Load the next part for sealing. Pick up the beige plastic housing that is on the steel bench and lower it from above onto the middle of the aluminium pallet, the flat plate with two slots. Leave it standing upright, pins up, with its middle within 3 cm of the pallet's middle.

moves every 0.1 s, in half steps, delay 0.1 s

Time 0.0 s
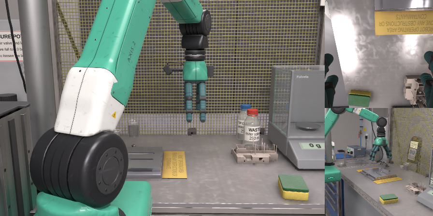C512 R520551480500600500504500600126t518426647i518574647m482574647r482426647e486464417

hold
R507502504
R519506513501500498500
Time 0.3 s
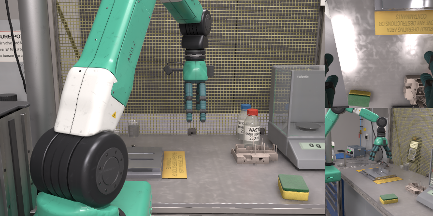C512 R520551480500600500504500600126t518426647i518574647m482574647r482426647e486464417

R540514526502500494500
R557520538501500492500
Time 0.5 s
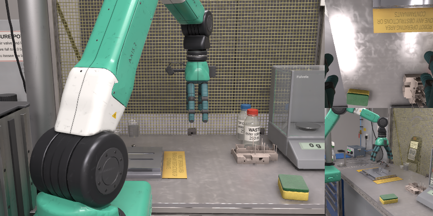C512 R523552481501600501504499600126t518426647i518574647m482574647r482426647e487465418

R571526547502500488500
R577530554503502484500
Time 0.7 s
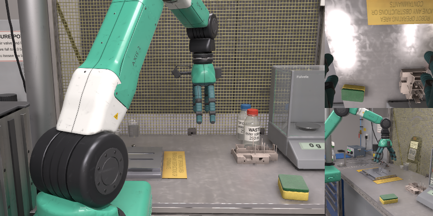C512 R530554486504600501504499600126t518426647i518574647m482574647r482426647e490468421

R581532555505502480500
R581536555505500480500
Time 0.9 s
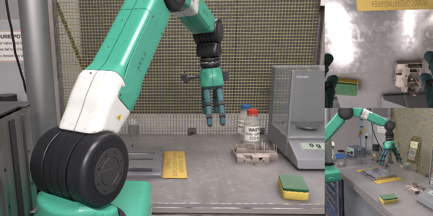C512 R538557492510599502505498600126t518426647i518574647m482574647r482426647e494473427

R579538554505500480500
R579540554505500480500
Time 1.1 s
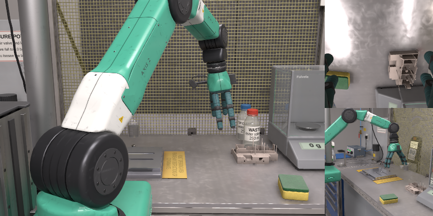C512 R547561497516599503504496600126t518426647i518574647m482574647r482426647e498479432

R579542554505500480500
R577544552504500482500
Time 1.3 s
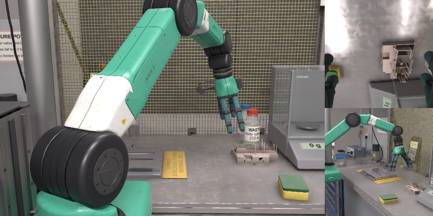C512 R555565503523597504504494600126t518426647i518574647m482574647r482426647e501485436

R571542547505500487500
R562538542503500491500
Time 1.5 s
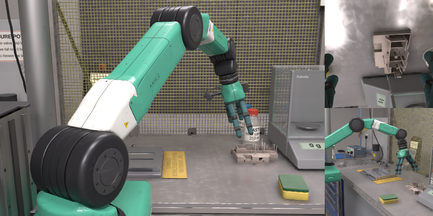C512 R563570508528596505504493600126t518426647i518574647m482574647r482426647e505493441

R549532531
R535524520
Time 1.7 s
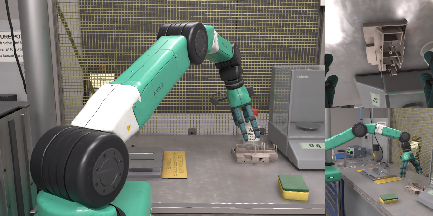C512 R569574512531595506504492600126t518426647i518574647m482574647r482426647e509502445

R520512511
R507504504
